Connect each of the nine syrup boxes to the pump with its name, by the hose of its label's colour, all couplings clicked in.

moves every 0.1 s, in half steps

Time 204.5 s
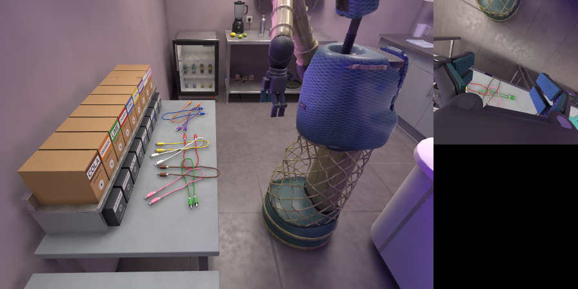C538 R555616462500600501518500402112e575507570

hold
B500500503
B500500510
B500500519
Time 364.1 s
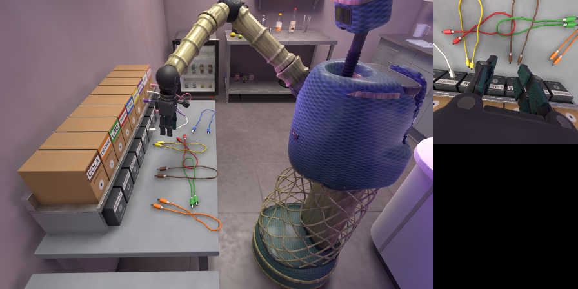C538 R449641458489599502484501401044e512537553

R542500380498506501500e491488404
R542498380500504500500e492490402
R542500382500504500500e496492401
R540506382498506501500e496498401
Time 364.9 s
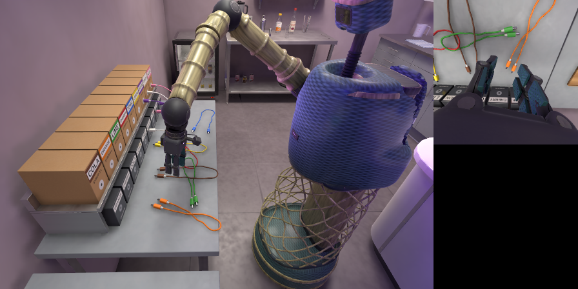C538 R462650408489599503475501403044e507540508

R465606457498504501500e465566436
R459606471498504501500e465568450
R462598479499504503500e470566459
R467582483
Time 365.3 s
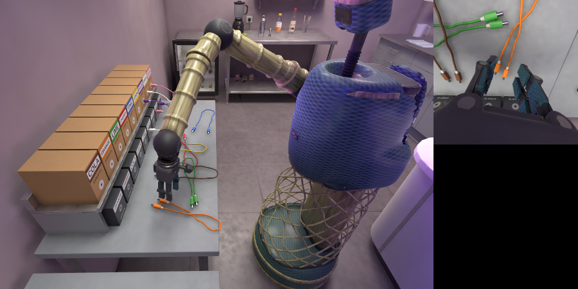C538 R455672400490599504472501404044e500555495

R475562489
R484532497
hold
R499500504
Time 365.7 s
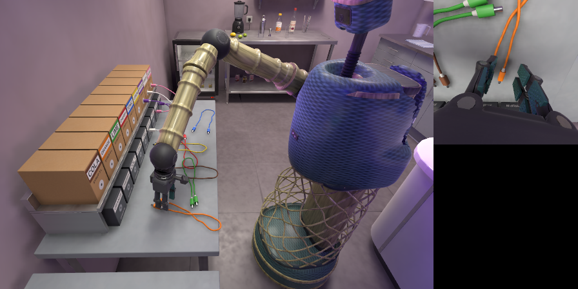C538 R451681398489599504472500404044e498561491

hold
hold
hold
R490514501500502500478
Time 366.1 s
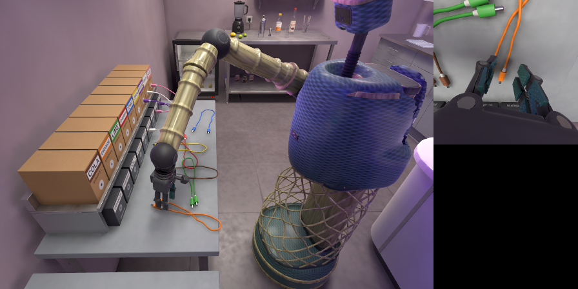C538 R451681398489599503471500404043e498561492

R478532503
R476544503e484536495
R480546504e484534497
R493536504e490524495
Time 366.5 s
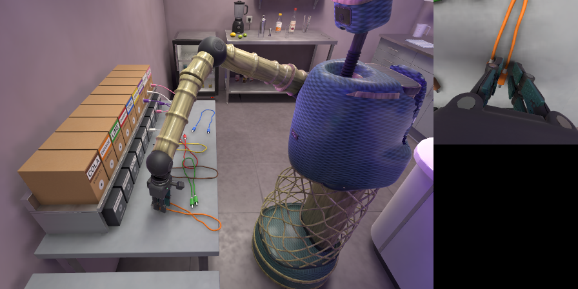C538 R447690399489599504471500404022e495568490

R499524503e496514493
R501514497e499508496
R501506496500502500478
R500504500
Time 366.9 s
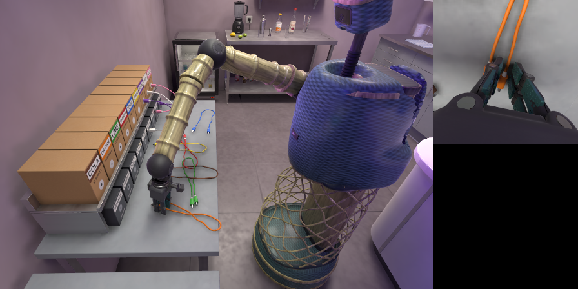C538 R447693399489599504470500404021e494570489

R501504502
hold
hold
R499504504
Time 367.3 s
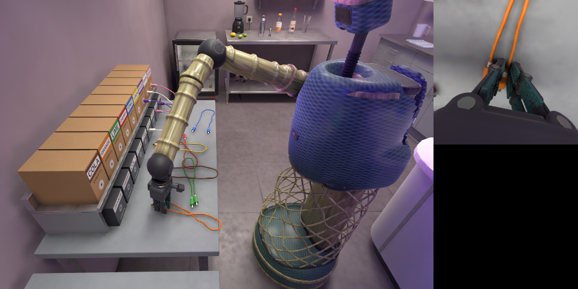C538 R447693399489599503470500405015e494570490

hold
hold
hold
R511476507501498502500
R523444514501496502500e514452525
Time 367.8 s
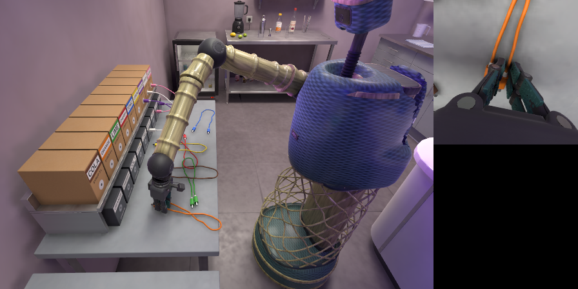C538 R447691400489599503470500404015e495568490

R531412518500488500500e515442541
R525404513501478497500e515448546
R484420495501474497500
R441448473501474497500
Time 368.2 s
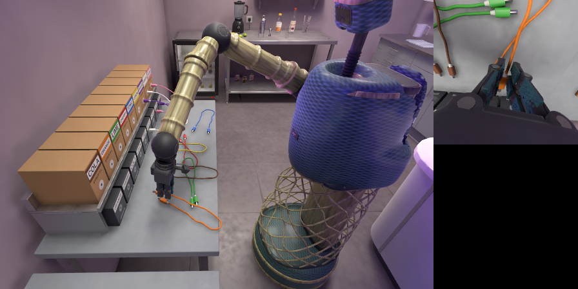C538 R450672402488599502484500401015e498558498

R417490463499476498500e477554480
R416522466500478500500e473572473
R431540476501484502500e476570472
R451546484499490503500
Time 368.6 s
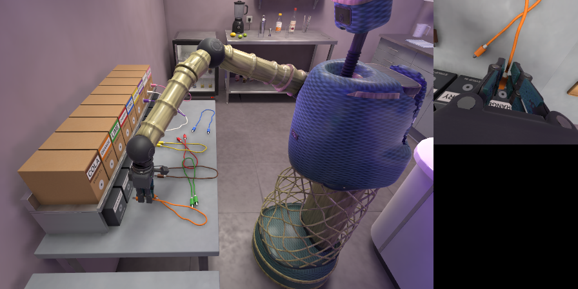C538 R433675395490599501500501400015e492571493

R467542489
R477532493499498503500
R488518495
hold
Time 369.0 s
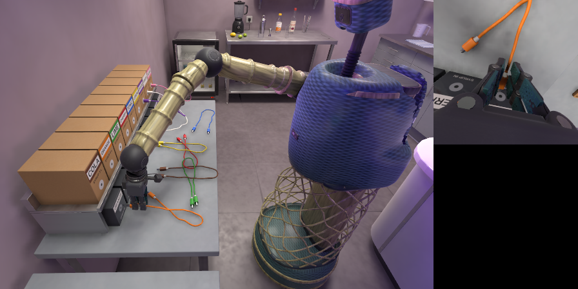C538 R428682393489599500502500400015e491578490

hold
hold
R487502492
R476504484501500502500
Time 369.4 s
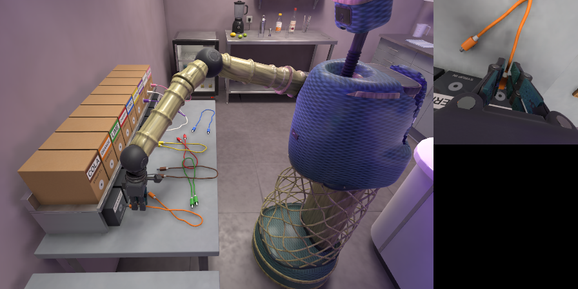C538 R427682393488599499503500400015e491579489

R482504489
R489502499
R494498502
R494498502
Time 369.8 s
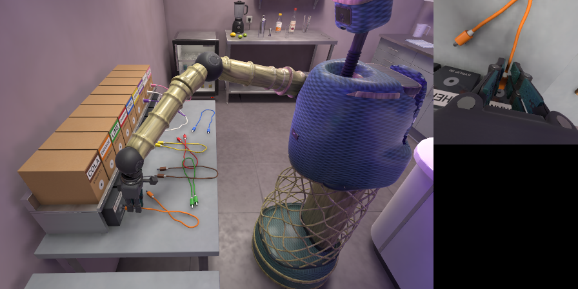C538 R424682391488599500503500400015e491581487

R493500498
R493500498
R493500498
R492498501
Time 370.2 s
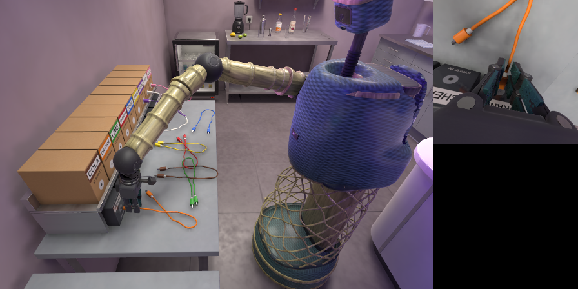C538 R422683391488599500502500400015e491582486

hold
R496500499
R496500501
hold
hold
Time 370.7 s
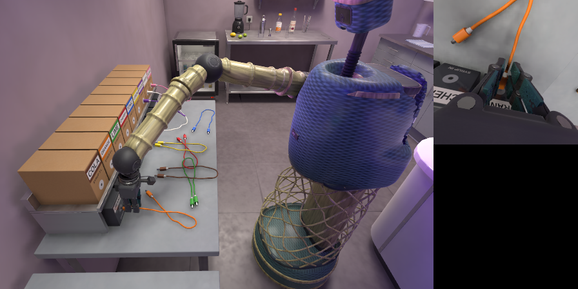C538 R422683391488599500503500400015e491583486

R490500501
R484500501
R479500500e496516499
R479500500
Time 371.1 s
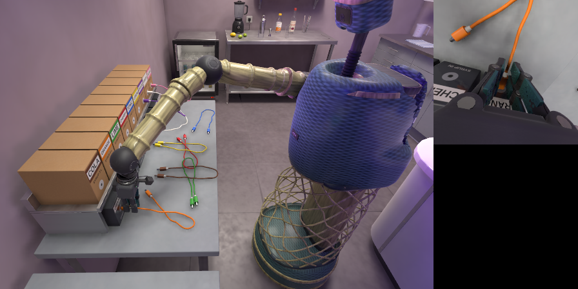C538 R420682391489599500502500400015e490585485

R475500502
R475500500
R479500500
R482500502
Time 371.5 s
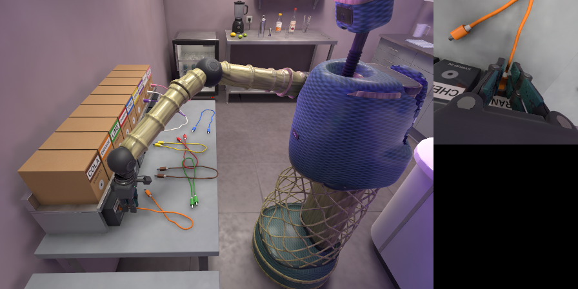C538 R419682391489599500503501400015e490586484

R490500501
R501500502
hold
R501500502
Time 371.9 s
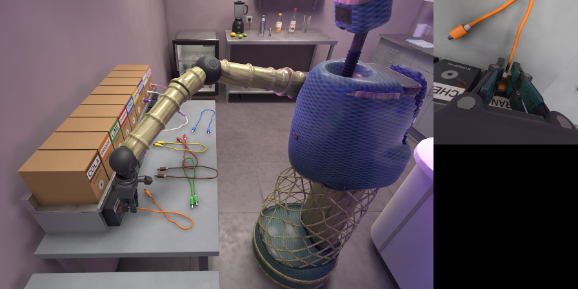C538 R419683391488599499503500400015e490585486

R502500499
hold
R500500500500500500513
hold
hold
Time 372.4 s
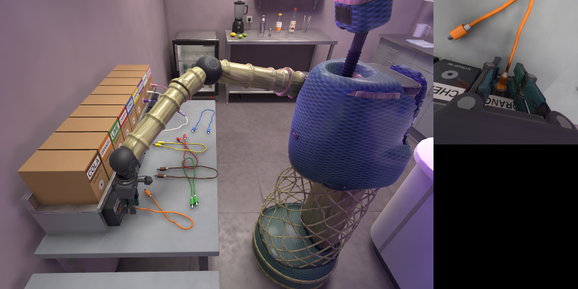C538 R419683391488599500503500400028e490585485

hold
R502498499
hold
hold
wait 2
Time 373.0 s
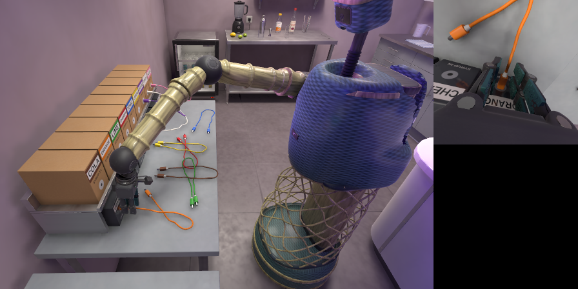C538 R419682391488599500503500400028e490584485

R509464503
R522432510500504500516e510448524
R534434533500518500500e511434543
R540462554500534500500e511434547
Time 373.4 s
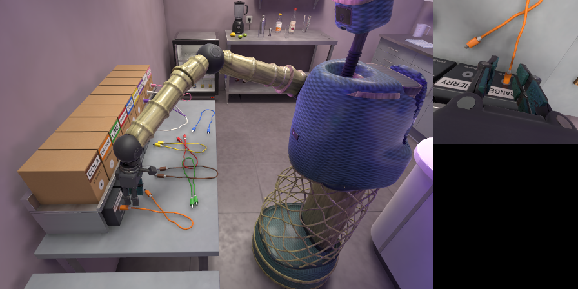C538 R424672394487599500497500400040e492575490

R535482558499546498500e513442540
R530494554501552497500e513454527
R528500548501556497500e512462519
R525506551499558498500
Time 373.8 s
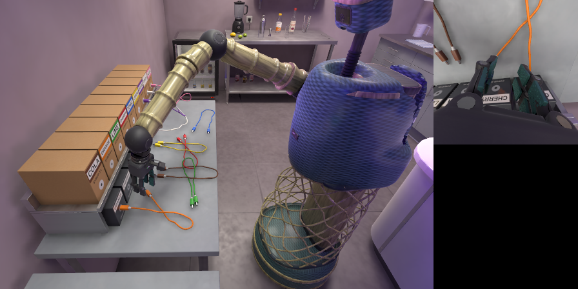C538 R431670408489599505455500411044e495563497

R518518551499556498500
R511530543499552498500
R497544518501538497500e495516491
R485550499502520499500e486538481
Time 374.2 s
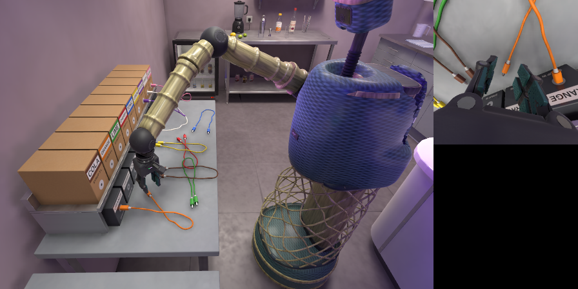C538 R432678415492599508428500431044e496561498

R486534496500508500500e491526486
R496510499e498506494
Re499500498
R501498497
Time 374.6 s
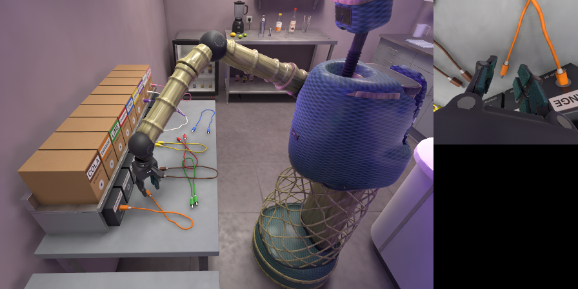C538 R431681414492599508426500432044e495564497

R499506498500500500484
R501518497
R504530499
R504542499503500501500
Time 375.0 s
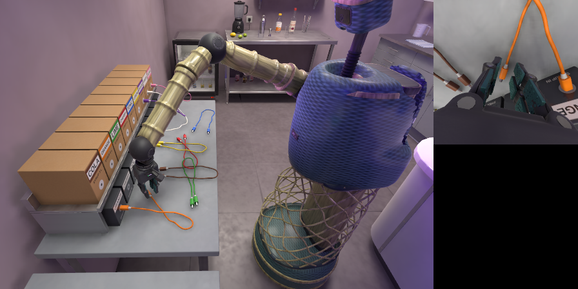C538 R431684414492599508426500432028e494566495

R502544499
R501536497e492522494
R499522503
R499512503
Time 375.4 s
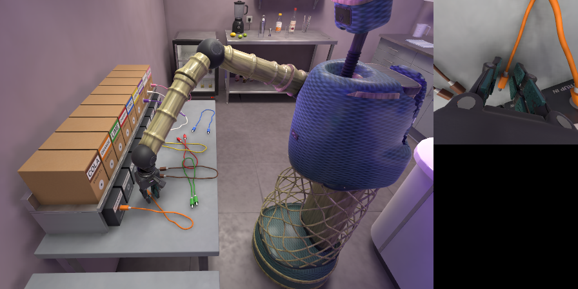C538 R431693414492599509426500432028e493570493

hold
hold
R502502499500500500472
hold
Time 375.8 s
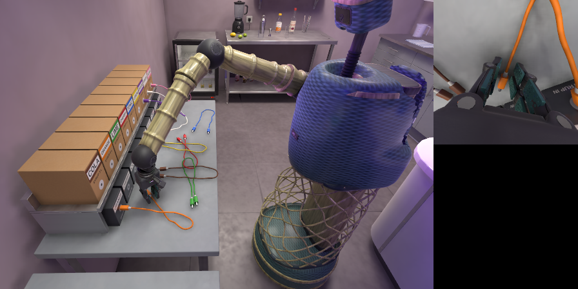C538 R432693414492599509426500432022e493571493

hold
R499500498
hold
R500500500
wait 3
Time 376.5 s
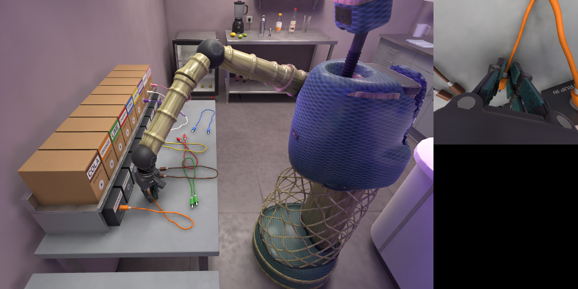C538 R432693414492599509426500432015e493571493

R513472506500498500500
R525442511500492500500
R530420514500474500500e516442543
R529418512500458500500e513450553
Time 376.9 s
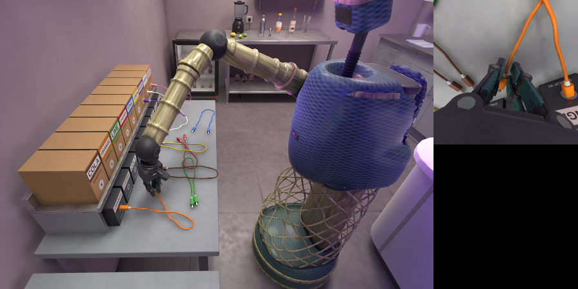C538 R436682416490599508433500426015e496562498

R516420512499452498500e509460556
R504422513501450497500e507472554
R488424514501450497500e502482552
R476428516500452500500e499490549
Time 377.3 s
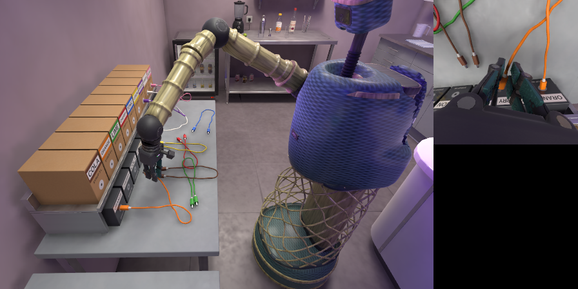C538 R437665419489599504465500406015e497554510

R461430517500452500500e494500546
R454436513499454498500e491510537
R446450507500466500500e488518516
R446468501500478500500
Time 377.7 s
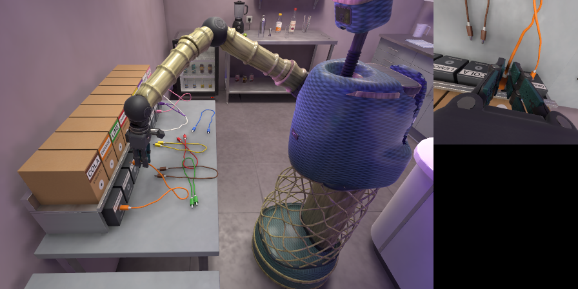C538 R427651421488599500497500400015e496556518

R452484494500488500500
R464498493
R482502495501500502500
R495500497
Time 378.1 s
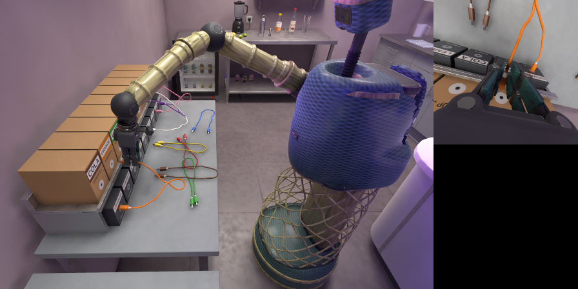C538 R419649420489599500503500400015e494560515

hold
R501500497
hold
hold
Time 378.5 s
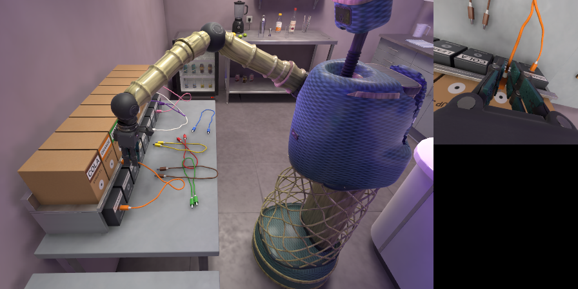C538 R419650420488599500503500400015e494560514

hold
R494500495
R486502490
R483502486
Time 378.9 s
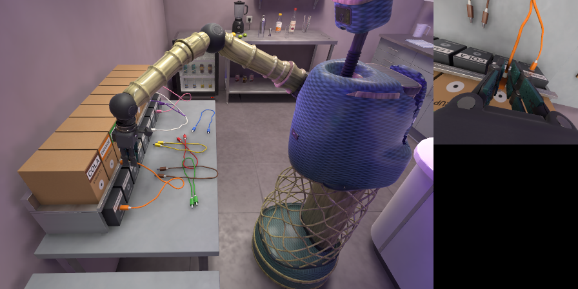C538 R418650419488599500503500400015e494561513

R484502488501500502500
R486500494
R491500499
hold
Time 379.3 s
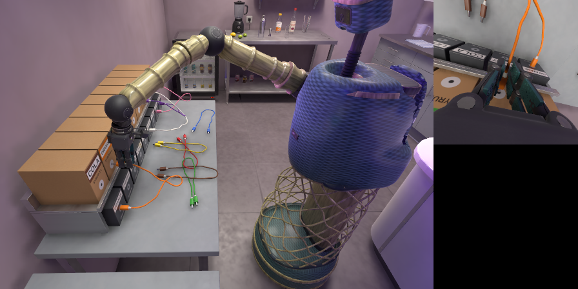C538 R414650418488599500503500400015e493563510

R499500498e497506503
R501498497
hold
hold
R500500500
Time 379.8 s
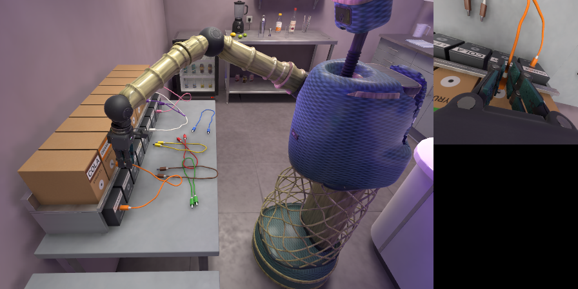C538 R414650417487599500503500400015e493563510

R498500501
R494498500
R492498501
R492500501
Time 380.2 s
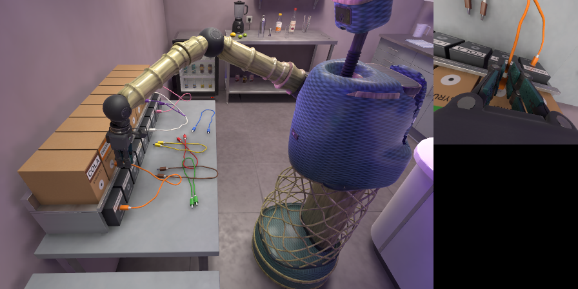C538 R413650417488599500503500400015e492564510

R492500501
hold
hold
hold
R490500501
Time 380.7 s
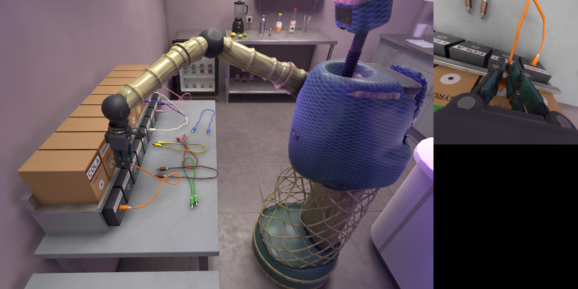C538 R412650417488599500503500400015e492565509

R484500501
R479500500
R479500500
R475500502
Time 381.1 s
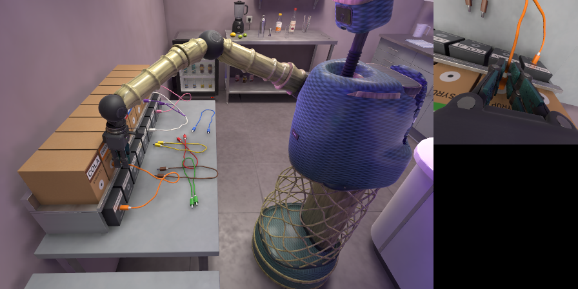C538 R410650417489599500503500400015e492566508

R475500502
hold
hold
R492500501
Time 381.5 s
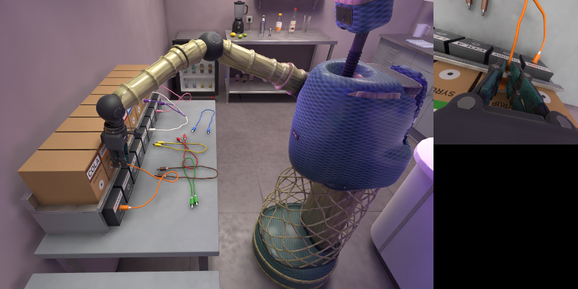C538 R409650417490599500503500400015e491567507

R499500503
R501500502
hold
R500500500
hold
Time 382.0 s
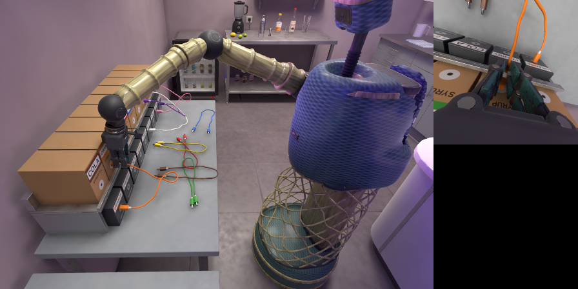C538 R409650417488599500503500400015e492566508

R500500500500500500513
hold
hold
hold
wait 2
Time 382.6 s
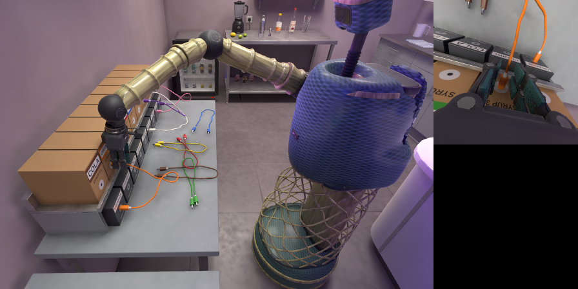C538 R409650417488599500503500400028e492566508

R516468503e507482517
R538442513500500500516e517456534
R568446535e526436561
R595472554500502500500e532430582
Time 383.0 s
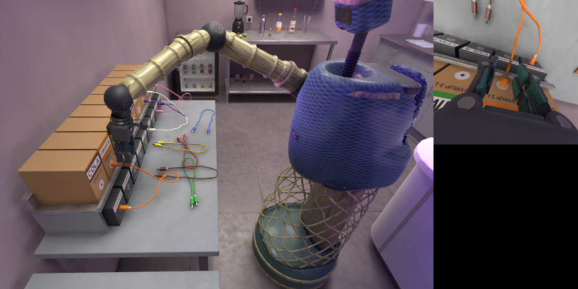C538 R418642421487599500503500400044e495557516

R602490564500504500500e535434590
R605498565499504498500e536444587
R605504567501504496500e537450583
R602512568501504496500e535460577
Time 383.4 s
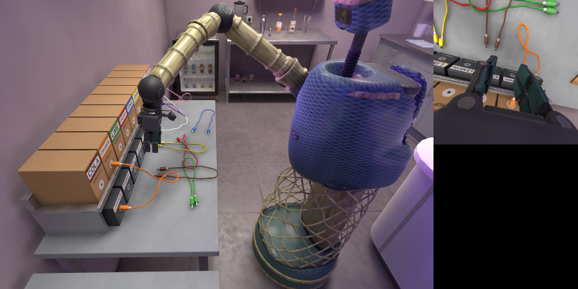C538 R440641435487599500500500400044e504544535

R581542562501504496500e521482560
R554578552501504496500e501506537
R509604529501504496500e477532505
R474612504501504497500e459554477
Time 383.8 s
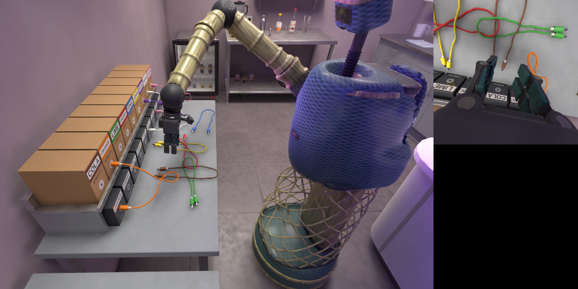C538 R452655446488599500497499400044e505543543

R458608494501504497500e456562466
R460598494e460558467
R467578494500502500500e468548472
R473560494e476538478
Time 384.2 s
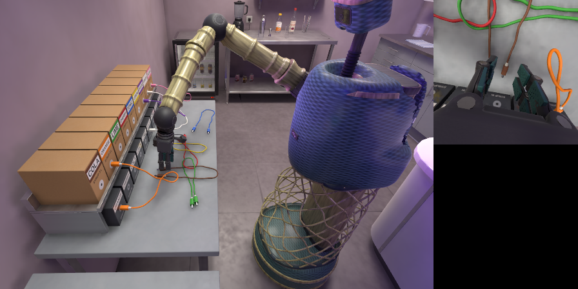C538 R444677445490599501495500400044e496556537

R486532494
R495510497
hold
hold
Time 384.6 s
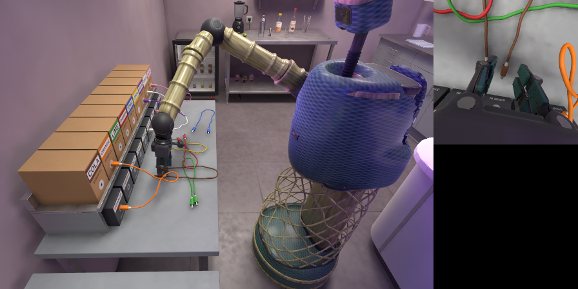C538 R441681445490599501494500400044e495559535

R501516497500500500484
R501534497
R501544497e489522491
R500544500e489522493
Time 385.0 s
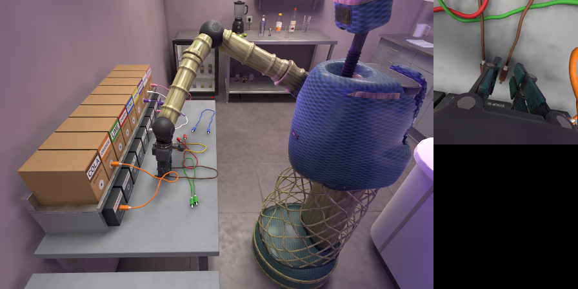C538 R442687444490599501494500400028e493562533

R501534502e491516492
R502524499e494510495
R502512499e497506497
R500504500e499502498
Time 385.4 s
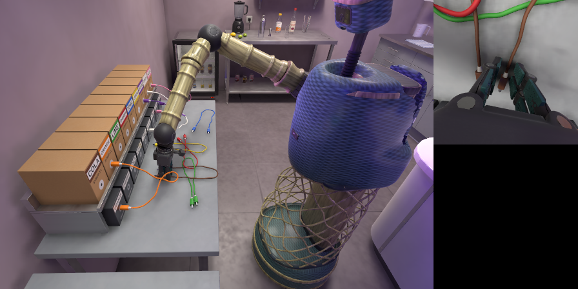C538 R442693444490599501494500400028e491565532

R499502498e499500498
Re499500498
R499502498501500502490
R499502498501500502490
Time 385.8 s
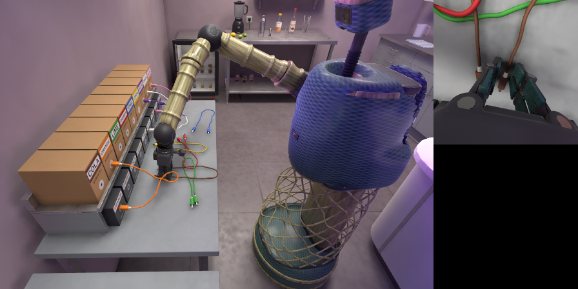C538 R442693444489599501494500400028e491564531

R499502498498500501490
R500502500500502500482
hold
hold
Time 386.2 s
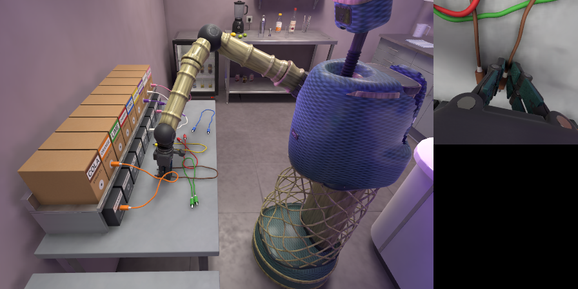C538 R442693444489599501494500400015e491564531

R500502500
R500502500
hold
hold
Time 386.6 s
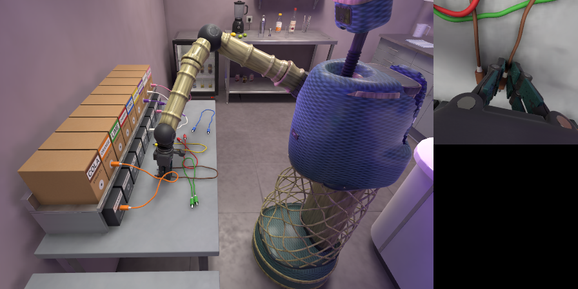C538 R442693444489599501494500400015e491564531

R501466502e509484514
R507430502500498500500e519466526
R528402502500494500500e531446532
R552396505500490500500e539434538
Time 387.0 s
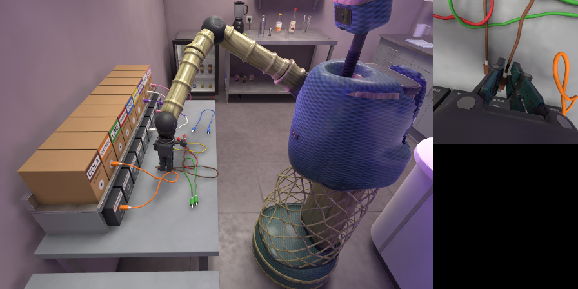C538 R446677445489599500497500400015e496557536

R568398508500488500500e545432542
R577404511500488500500e547436544
R581408510499488498500e548442546
R581406512501488497500e550446545
